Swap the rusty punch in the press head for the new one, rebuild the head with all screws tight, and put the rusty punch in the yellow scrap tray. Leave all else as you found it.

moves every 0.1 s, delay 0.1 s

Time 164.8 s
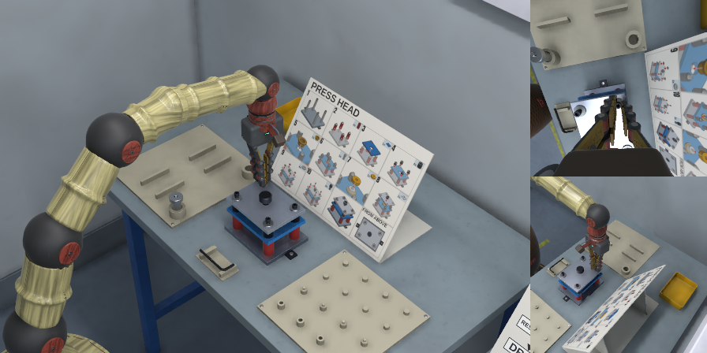C541 R493833643500600501578499562009e422746567

R499499498500442500500
R499499498500442501500
R499499498500442500500
R499499498500446500512
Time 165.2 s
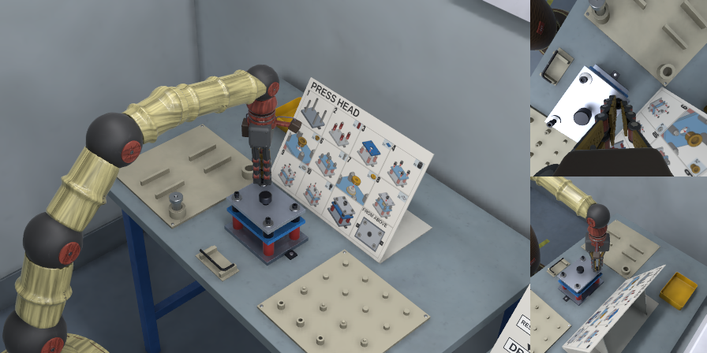C541 R493833643500600500502500600009e422746567

R499499498500465500500
R499499498500486500500
hold
hold
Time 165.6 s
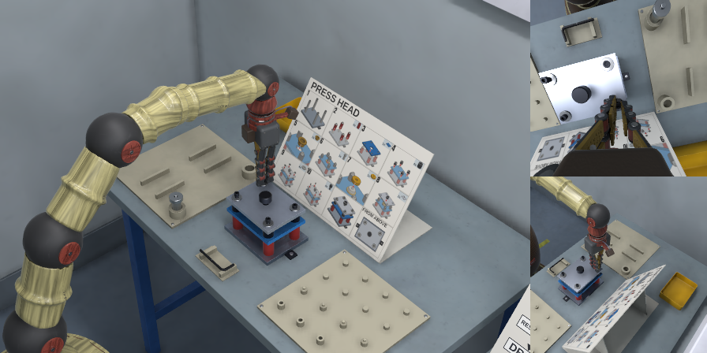C541 R493833643500600501451500587009e422746567

R500498499500500500500
hold
hold
hold
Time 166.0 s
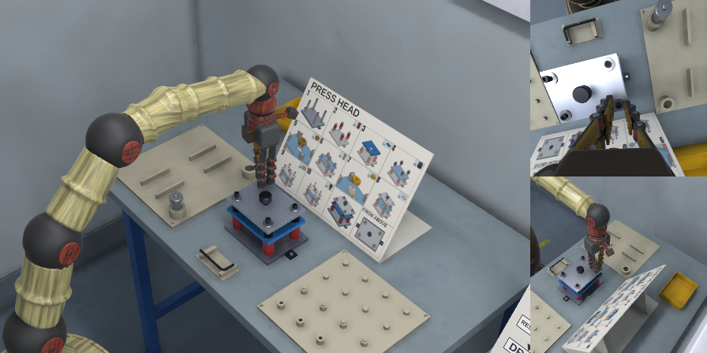C541 R493833643500600500450500587021e422746567

hold
R499499499500525500500
R499499499500549500500
R500499499500557500500
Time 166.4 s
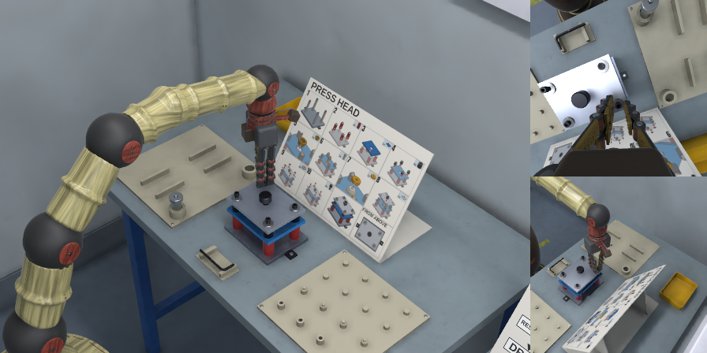C541 R493833643500600500474500596021e422746567

R500498499500558500500
R500498498500558500500
R500498498500558500500
R500498499500558500500
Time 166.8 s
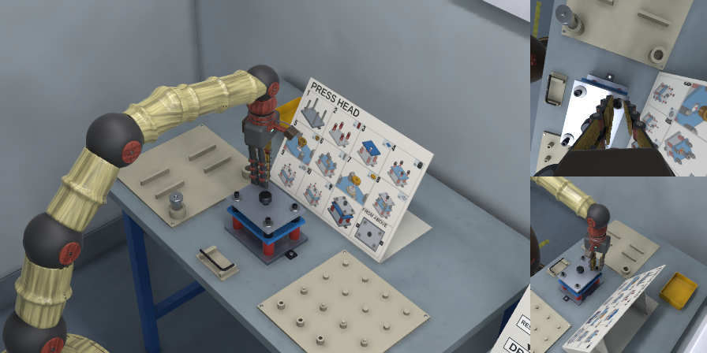C541 R493833643500600500556500583021e422746567

R500499499500558500500
R500499499500558500500
R500498498500558500500
R499498498500558500500
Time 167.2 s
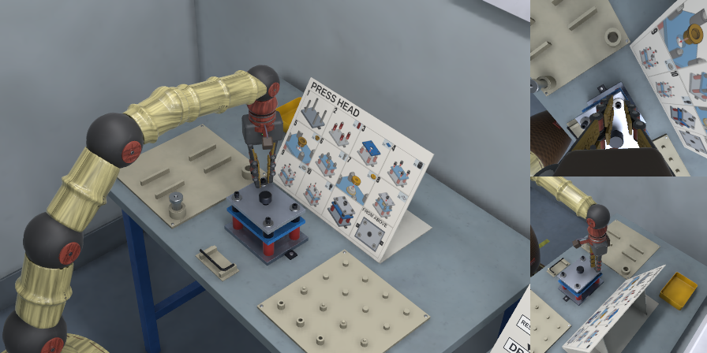C541 R493833643500600500600500510021e422746567

R499498498500558500500
R499498499500558500500
R500498499500558500500
R499499499500558500500
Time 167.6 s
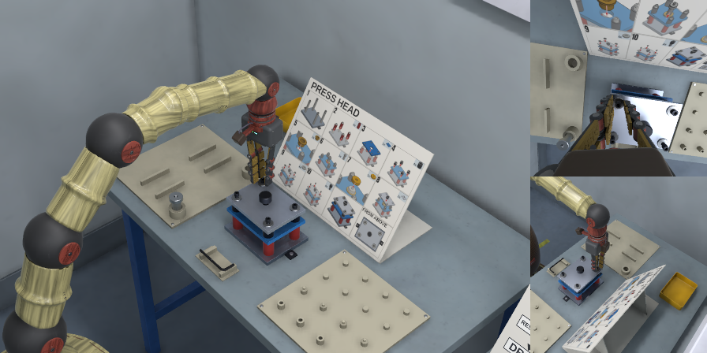C541 R493833643500600500571500430021e422746567

R499499498500558500500
R499498498500558500500
R499498499500559500500
R499498499500559500500
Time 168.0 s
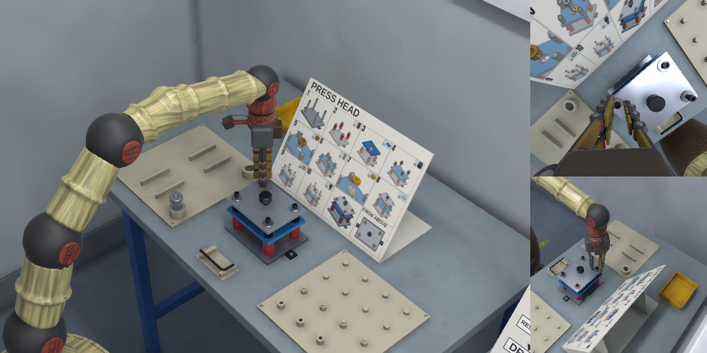C541 R493833643500600500492500400021e422746567

R499499499500558500500
R500498499500558500500
R499498499500558500500
R499498499500558499500
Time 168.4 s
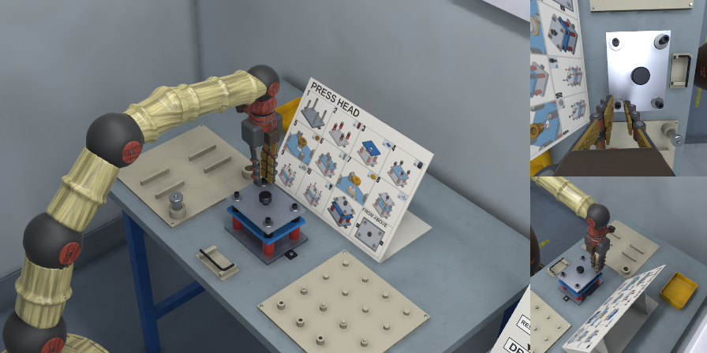C541 R493833643500600500418500442021e422746567

R499499499500558499487
R500499500500558500500
R500499500500554500500
R500498499500534500500
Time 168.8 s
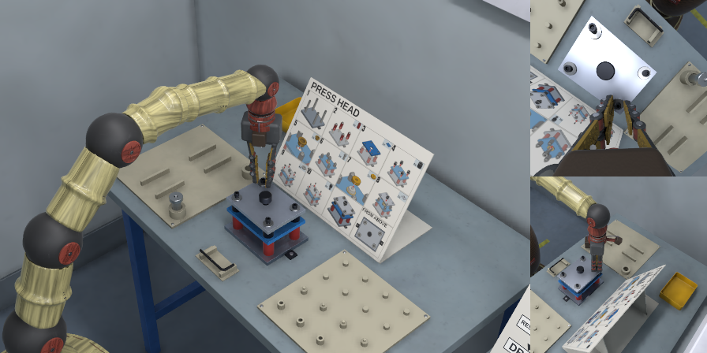C541 R493833643500600500403500525021e422746567

hold
hold
hold
R500498498500500500500
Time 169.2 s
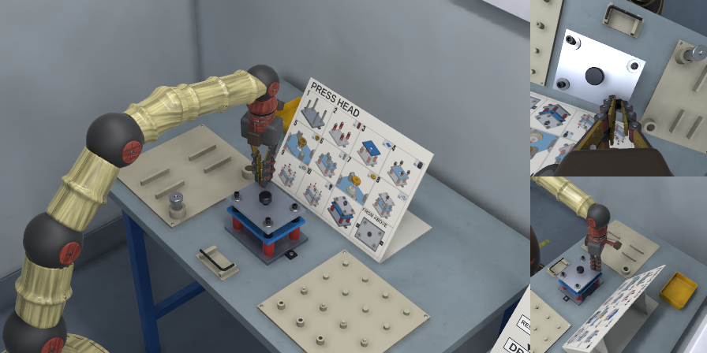C541 R493833643500600500410500544011e422746567

R500498498500500500496
R500498498500500500504
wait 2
R499498498500476500500
R499498498500452500500
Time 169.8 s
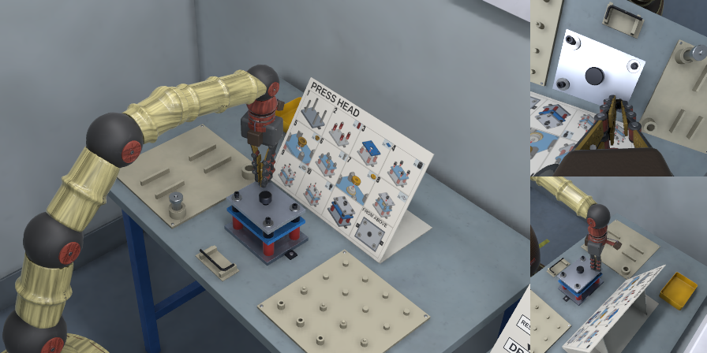C541 R493833643500600500410500544010e422746567

R499498498500442500500
R500498498500441500500
R500498498500441500500
R500498498500442501500
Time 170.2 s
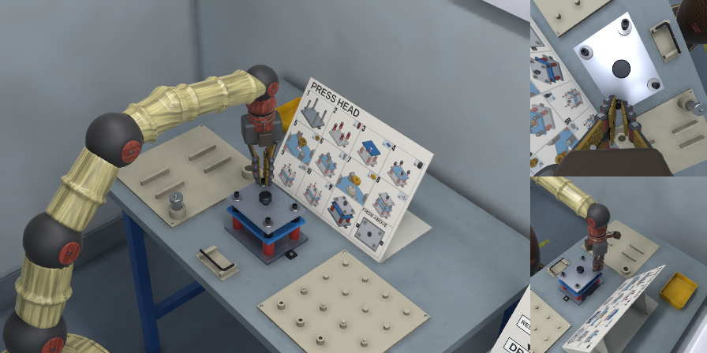C541 R493833643500600500405500467010e422746567

R500498498500442501500
R500498498500442500500
R499498498500442500500
R499498498500442500500
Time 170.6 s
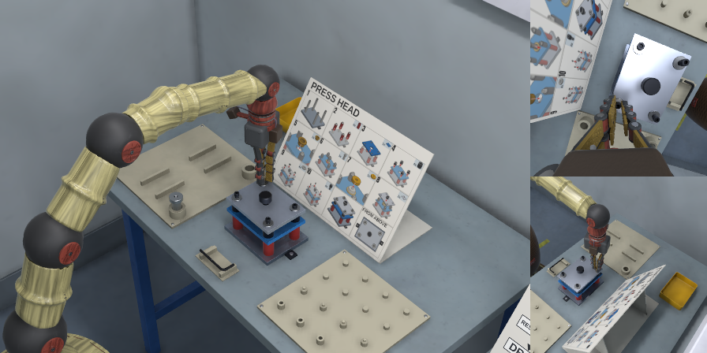C541 R493833643500600500464500407010e422746566

R499498499500442501500
R499498499500442501500
R499498499500442500500
R499498499500442500500
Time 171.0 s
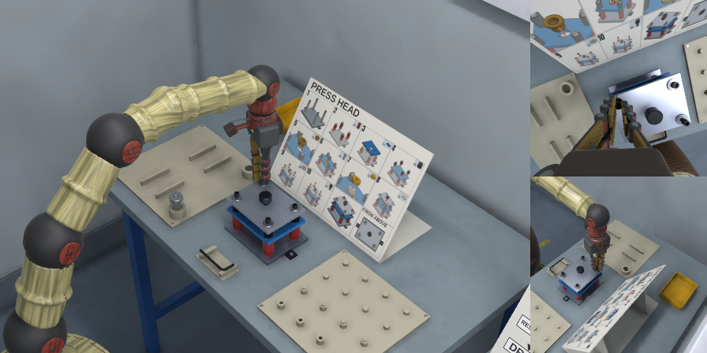C541 R493833643500600500549500413010e422746566

R499498499500442500500
R499498499500442500500
R499498499500443500500
R499498499499443500500
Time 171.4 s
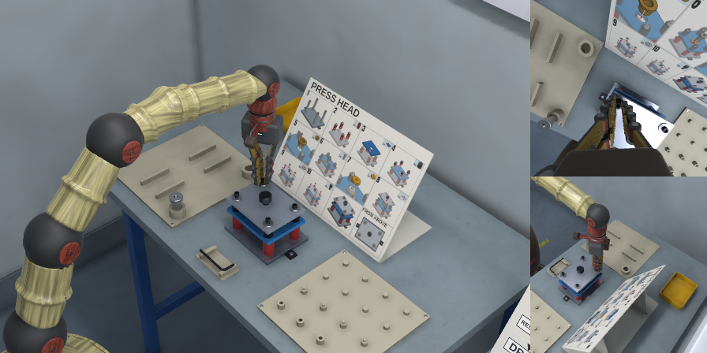C541 R494833643500600501598500481010e422746566

R499498499499442500500
R499498498500442500500
R499498498500442500500
R499498498500442500500
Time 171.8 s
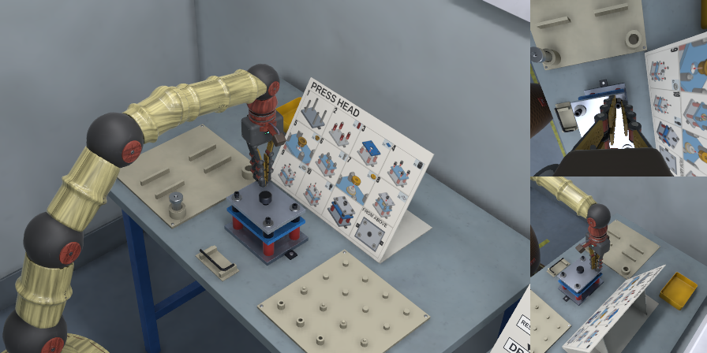C541 R493833643500600500578500562010e422746567

R499498498500442500500
R499498498500442500500
R499498498500442500500
R499498498500446500511
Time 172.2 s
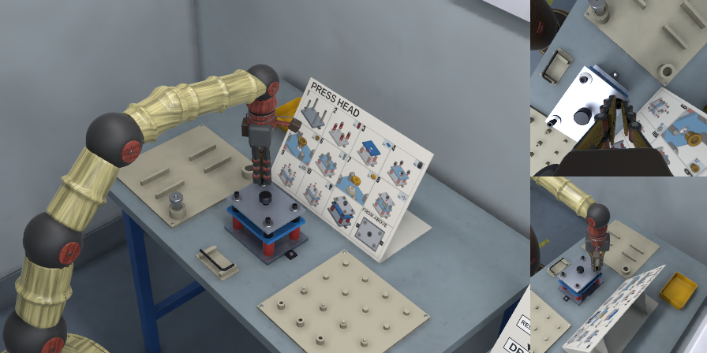C541 R493832643500600501503499600010e422746567

R499499498500465500500
R499499498499486500500
hold
R500499498500500500500
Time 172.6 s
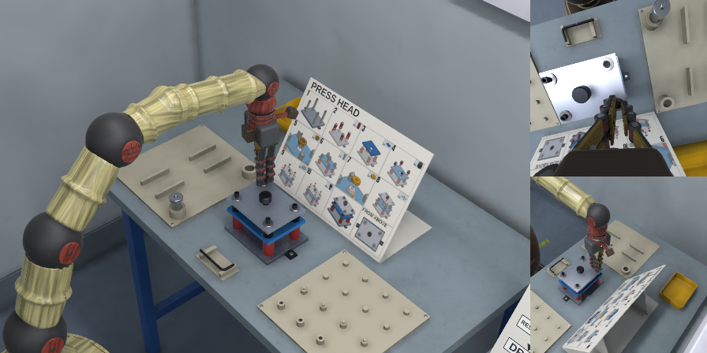C541 R493832643500600500451500587011e422746567

hold
hold
hold
hold
R499498499500524500500
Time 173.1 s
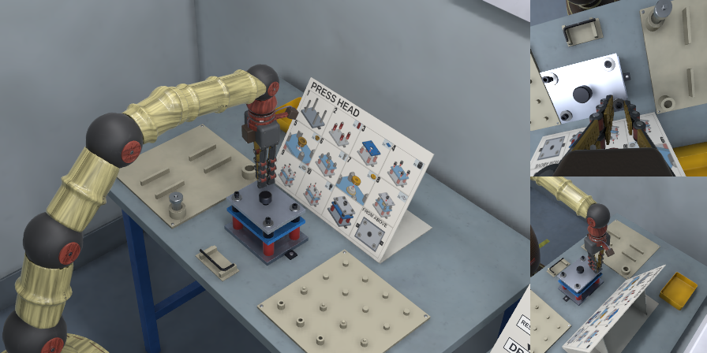C541 R493833643500600500451500587021e422746567

R499498499500548500500
R500498499500557500500
R500499499500558500500
R500499499500558500500
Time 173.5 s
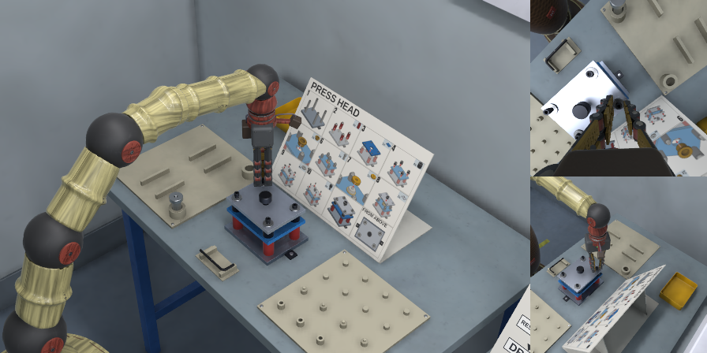C541 R493832643500600500505500600021e422746567

R500498499500558500500
R500498499500558500500
R500498498500558500500
R500499498500558500500
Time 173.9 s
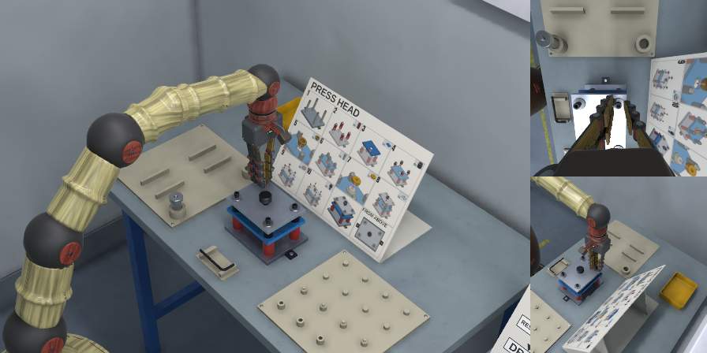C541 R493832643500600500580500560021e423746567

R499498498500558500500
R499498499499558500500
R500498499499558500500
R500499499500558500500
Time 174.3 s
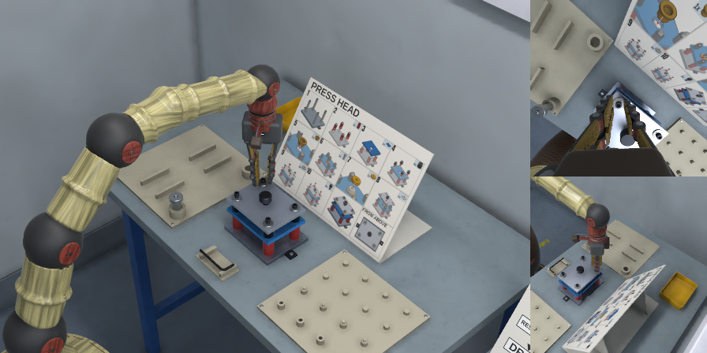C541 R493832643500600500597500477021e423746567

R499499498500558499500
R499498498500558499500
R499498499500558500500
R499498499500558500500
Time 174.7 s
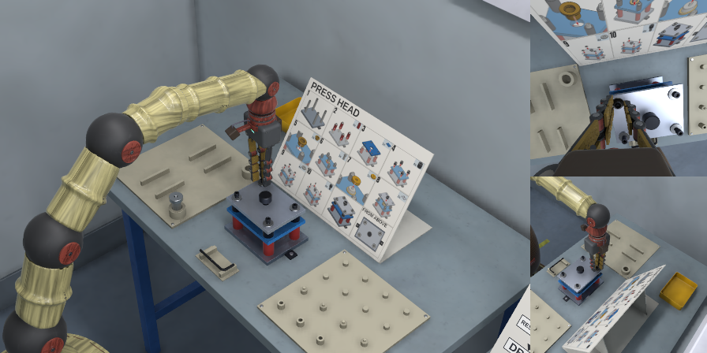C541 R493833643500600500545500411021e422746567

R499499499500558500500
R499498499500558500500
R499498499500559500500
R499498499500559500500
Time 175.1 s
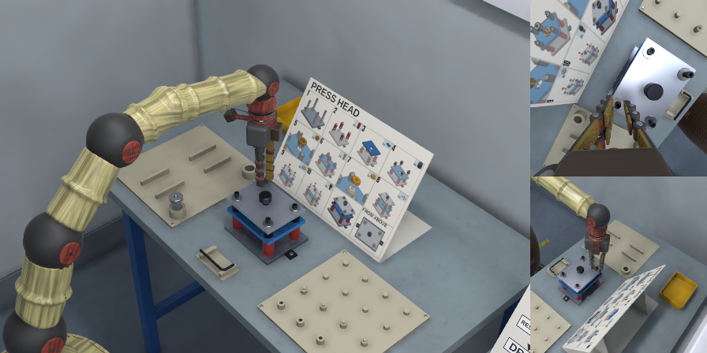C541 R493833643500600500461500408021e422746567

R499499499500558499500
R500499499500558499500
R499498499500558500487
R500498499500558500500
